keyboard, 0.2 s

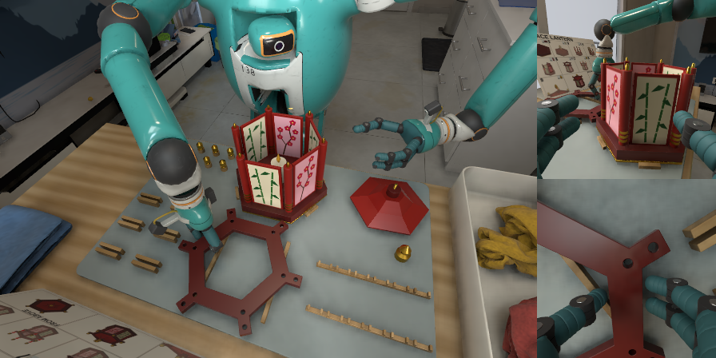R -168 521 304, 0 100 0, -65 0 76, 35, tips 0 -27 146, 12 26 147, -12 26 146. L 194 405 456, -98 0 -19, -19 0 98, 89, tips 0 54 145, 12 -53 146, -12 -53 147. Base. Camera 1340, -5 74 67, 100 7 0

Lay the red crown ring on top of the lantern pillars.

R> a2 s1 x15 thumb 0 10 -3 index 0 -7 -2 middle 0 -7 -1
